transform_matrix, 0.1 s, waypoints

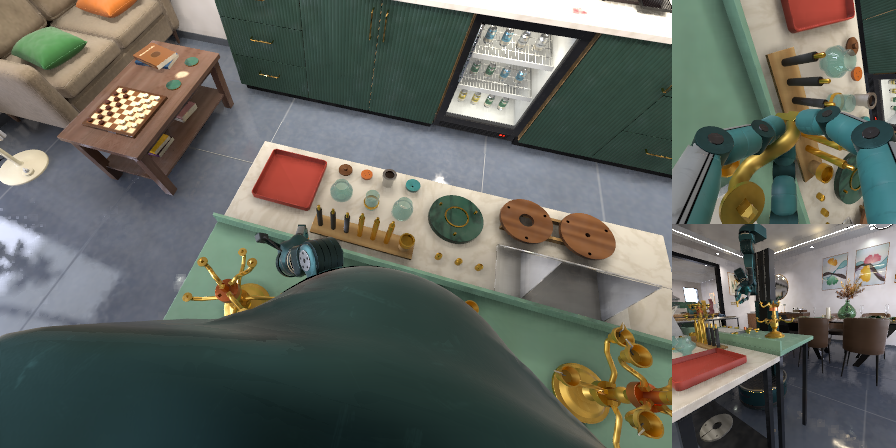R 360 182 1016, 59 15 -79, 62 -72 33, 8, tips 0 -8 153, 17 10 152, -8 5 153. Base. Camera 91 18 1719, 44 13 -89, 28 -96 0
matrix: 0.516 0.616 0.595 0.360 0.683 -0.715 0.148 0.182 0.516 0.330 -0.790 1.016; gripper: 0.008; thumb: 0.000 -0.008 0.153; index: 0.017 0.010 0.152; middle: -0.008 0.005 0.153
base: 0.000 0.000 0.000

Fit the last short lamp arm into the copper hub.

matrix: 0.515 0.618 0.594 0.360 0.685 -0.713 0.148 0.191 0.515 0.331 -0.791 1.020; gripper: 0.000; thumb: 0.000 -0.005 0.152; index: 0.014 0.008 0.151; middle: -0.003 0.002 0.150
